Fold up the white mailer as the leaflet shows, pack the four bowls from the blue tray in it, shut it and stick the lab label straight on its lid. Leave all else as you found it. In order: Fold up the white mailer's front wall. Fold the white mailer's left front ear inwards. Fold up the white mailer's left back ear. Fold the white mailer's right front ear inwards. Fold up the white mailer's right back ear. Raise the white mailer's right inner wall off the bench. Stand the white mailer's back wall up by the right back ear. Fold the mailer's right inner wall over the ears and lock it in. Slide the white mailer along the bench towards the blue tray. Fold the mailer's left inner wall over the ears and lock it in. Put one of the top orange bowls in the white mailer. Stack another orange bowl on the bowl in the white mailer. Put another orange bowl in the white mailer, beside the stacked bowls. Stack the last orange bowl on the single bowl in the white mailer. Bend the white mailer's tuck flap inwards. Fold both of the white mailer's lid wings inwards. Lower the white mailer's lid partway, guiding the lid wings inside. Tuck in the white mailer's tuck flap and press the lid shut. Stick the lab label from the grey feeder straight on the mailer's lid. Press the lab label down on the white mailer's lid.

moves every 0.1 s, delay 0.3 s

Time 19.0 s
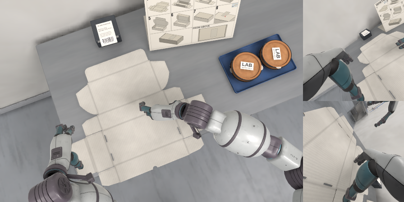C579 R504750292495592539401500486119t521486652i530630654m506630655e633708230 L425715250500600500533500405119t521513652i530370654m506370654e473748169

R498490488487499498500e491491506
R498491489489499498500e492492505
R498489490491498499500e492492505
R498492491492498499500e494496503
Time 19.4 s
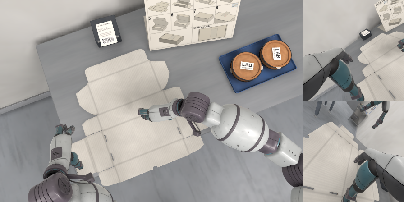C579 R503747285498598519401501484119t521486652i530630654m506630654e629705232 L425716250500600500533500405119t521513652i530370654m506370654e473748169

R499493493493499499500e494495503
R499494494494499499500e495495503
R500494496496499499500e497496502
R500497497497499500500e498498501
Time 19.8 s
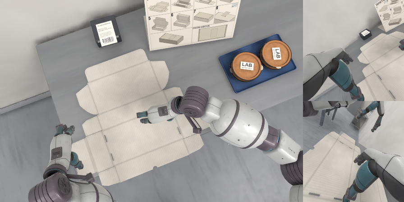C579 R503743280499600506402500482119t521486652i530630654m506630654e626702234 L425715250500600500533500405119t521513652i530370654m506370654e473748169

hold
R500500499499500500500
hold
hold
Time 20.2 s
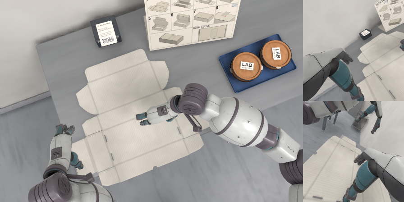C579 R503741279500600501402500480119t521486652i530630654m506630655e625701234 L425715250500600500533500405119t521513652i530370654m506370654e473748169

hold
L500499500
L500496501501499501500
L499492503502498503500e493500499
L499487505503497505500e487500497
L499482507504496506500e484499496
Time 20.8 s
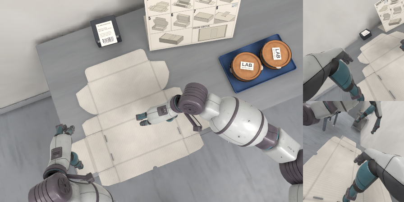C579 R503741278500600500402500480119t521486652i530630654m506630655e625701234 L425715250499600500533500405119t521513652i530370654m506370654e473748169

L500478508506495507500e482497495
L502475510508495508500e479498493
L504474511509495509500e475497491
L507472512510495510500e472496490
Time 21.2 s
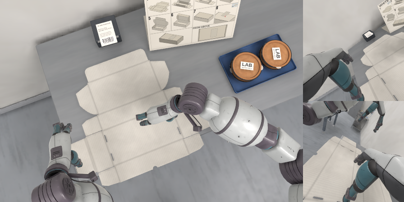C579 R503741278500600500402500480119t521486652i530630654m506630655e625701234 L425709253492600505537507408119t521513652i530370654m506370654e466747168

L511471512512495510500e470495489
L516473513513497510500e468495487
L521476513514498510500e466494485
L526480513514500509500e464492483
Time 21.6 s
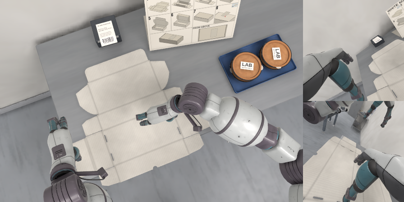C579 R503741278500600500402500480119t521486652i530630654m506630655e625701234 L426697258477596516542525413119t521514652i530370654m506370654e455745164

L530486512514502509500e463491481
L534492510514504508500e463490479
L537501508513507506500e463489477
L539509505511509505500e463488475
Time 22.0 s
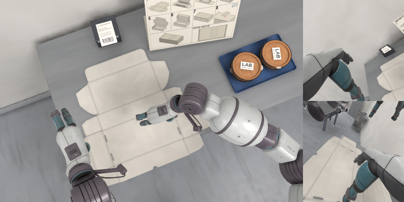C579 R503741278500600500402500480119t521486652i530630654m506630655e625701234 L435687264463586533539547421119t521514652i530370654m506370654e440741158

L539518502510510503500e464487474
L539525498508511501500e465486473
L537532494506511500500e467485472
L534537490504512498500e469484472
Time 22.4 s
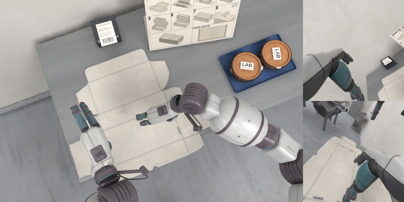C579 R503741278500600500402500480119t521486652i530630654m506630655e625701234 L451688268458575551526564428119t521514652i530370654m506370654e425736148

L531542486502512497500e470484472
L528545483500512496500e473484473
L524544480498511495500e476484474
L520543478497510494500e478484475
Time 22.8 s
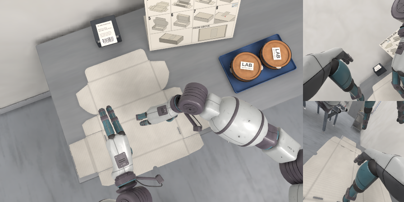C579 R503741278500600500402500481119t521486652i530630654m506630655e625701234 L466702266467570563515570430119t521514652i530370654m506370654e412730137

L516541477496508494500e481485477
L513538477496507494500e483486479
L511532479496506494500e486487482
L508527481496505495500e489489485
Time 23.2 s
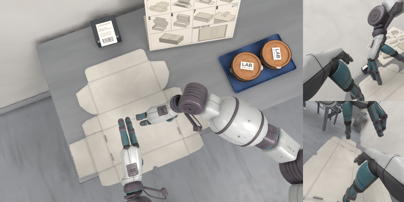C579 R503741278500600500402500480119t521486652i530630654m506630655e625701234 L477720257480573566510568427119t521514652i530370654m506370654e403724127

L506521485496504496500e491491488
L504516488497503497500e494494492
L502509493498502498500e497495496
hold
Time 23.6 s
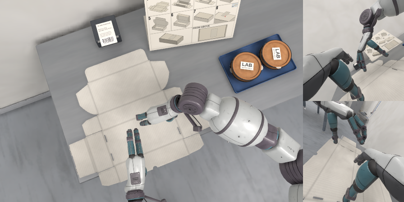C579 R503741278500600500402500480119t521486652i530630654m506630654e625701234 L481732249489576564509564424119t521514652i530370654m506370654e399720121

L500501500
L500501500
hold
hold
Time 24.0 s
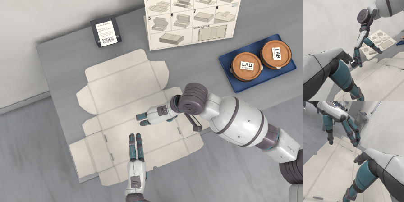C579 R503741278500600500402500481119t521486652i530630654m506630655e625701234 L482737246494579562508562422119t521514652i530370654m506370654e397719119

hold
R500512499t500502501i500498501m500497500 L508509478501500500500t500498501i500502501m500503500
R500524497t500506501i500494501m500494500 L515518457503499501500t500494501i500506501m500506500e501515474
R500530496t500509501i500491501m500491500 L519523446504499501500t500491501i500509501m500509500e503519468
R499526497i500490500m500490500 L518525449505500501500t500490501i500510500m500510500e505520466
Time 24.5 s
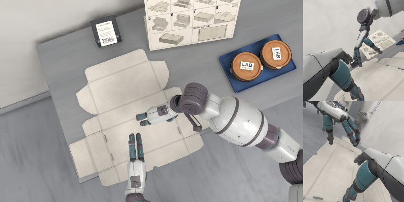C579 R503741278500600500402500480119t521486652i530630654m506630655e625701234 L482737246494579561508562422119t521514652i530370654m506370654e397719119

R500529498t500506500i500496500m500495500 L515537459509500501500t500490500i500509500m500511500e508525463
R500529500t500505500i500496500m500495500 L510544470512500501500t500490500i500510500m500511500e512527464
R500525501t500503500i500499500m500499500 L506538483512500501500t500490500i500510500m500511500e511521473
R500520501t500509501i500493500m500496500 L502526493510500501500t500489500i500510500m500511500
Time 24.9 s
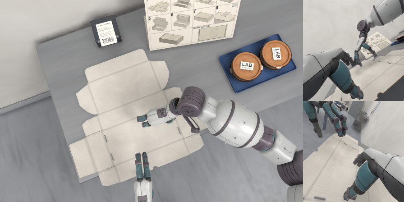C579 R503753277500600500402500480103t522496653i530618655m506619654e625707232 L490747224492574567508567426100t522502654i530382655m506381654e399728102

R500516501t500502500i500499500 L500519498509500501500t500489500i500510500m500510500
R500518499t500506500i500498500 L500518499507500501500t500498500i500501500m500501500
R501513500t500498500i500502500 L500511500504500500500t500490499i500507499m500503499
Rt500498500i500503500 Lt499500500i500502500m500503500
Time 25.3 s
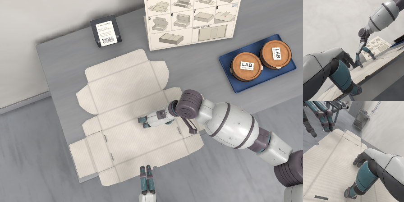C579 R503763277500600500402500481091t522503654i530613655m506616654e624711231 L492760219491562578507578438073t522489653i530395655m506395654e403735094

Rm500500501 L499501502500500500500t500501500i500501500m500501500
Rt500497500 Lt500493500i500506500m500504500
Ri501504500 L499501504t500499500i500501500m500501500
Ri501504499 L493499516
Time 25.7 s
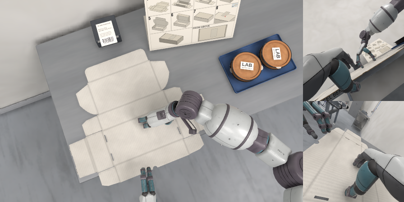C579 R502764277499600500402499481091t521503653i529612655m506614654e624711230 L492764218491558581507582443062t521483653i530401655m506400654e405737093

Rm500502501 L488496528i500497500e497496515
Ri500501500 L491487523e495492514
Rt500498499i500499500m500503501 L496478511e494491509
Ri499498500 L497472508497500500500e493489508
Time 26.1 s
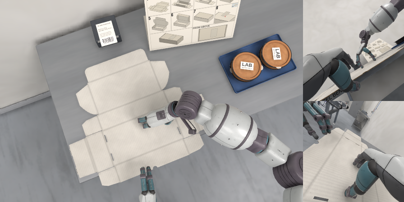C579 R502764277499600501402499481093t521501654i530616655m506613654e624712231 L490763222491557581506582443060t521482653i530402655m506401654e404737096

Rm500504501 L496471512494500499500t500496500e492486514
L494471521489500499500t500493500e490481523
R502514501499500499500 L491474530484500498500t500490500e490476532
Ri500498500 L489480536482501498500t500488499e490472537
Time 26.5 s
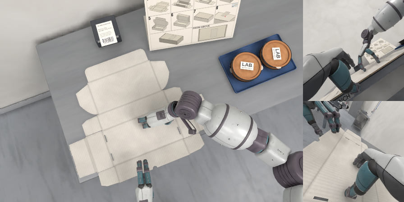C579 R502764277499600501402499481093t521501653i530616654m506614654e624711231 L488754227491560580507580440068t522490653i530401655m506401654e401732100

Rm501504501 L488487540481502498500t500487499e491470539
Rt500497501m501504502 L488496542479505499500t501486499e492468538
R502512500i500500501 L488503542479507499500t501488500e494467537
L489512540480507498500t502489500e498471534
